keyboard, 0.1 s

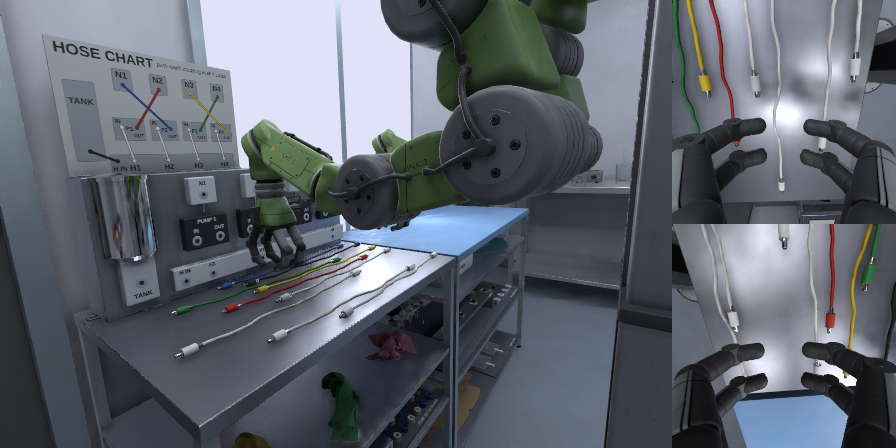R 152 211 1007, 0 100 0, -72 0 69, 36, tips 18 -26 131, 18 26 130, -18 26 130, -18 -26 130. L -133 210 674, 0 100 0, 73 0 -69, 36, tips 18 26 130, 18 -26 130, -18 -26 130, -18 26 131. Base. Camera 1163, -1 18 98, 100 5 0

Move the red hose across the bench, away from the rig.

L> x1 B 15 3 0.3
